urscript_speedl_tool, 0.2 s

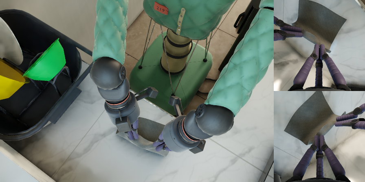R -14 764 191, 22 91 -36, 88 -35 -33, 3. L 59 766 160, -42 91 -5, 76 38 53, 4. Camera 1787, 0 92 40, 100 1 0

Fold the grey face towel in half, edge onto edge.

speedl(in_tool([0.000, 0.000, 0.000, 0.00, 0.00, 0.00]), a=5) # right
rq_move(255) # right
speedl(in_tool([0.000, 0.000, 0.000, 0.00, 0.00, 0.00]), a=5) # left
rq_move(240) # left
